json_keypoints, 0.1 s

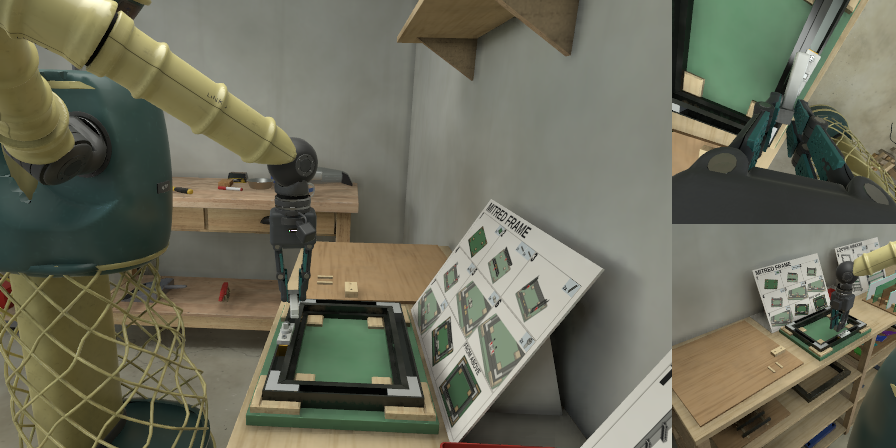R 637 -343 976, 0 1 -100, -97 -26 -1, 20. Camera 813 -1078 1294, -13 96 -25, 99 14 3
{"arm": {"points": [636.8, -343.8, 1096.0, 656.5, -337.5, 976.1, 618.2, -347.6, 975.9]}}

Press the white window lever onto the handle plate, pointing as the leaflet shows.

{"arm": {"points": [637.3, -374.5, 1092.8, 652.7, -373.3, 972.8, 622.0, -377.4, 972.8]}}
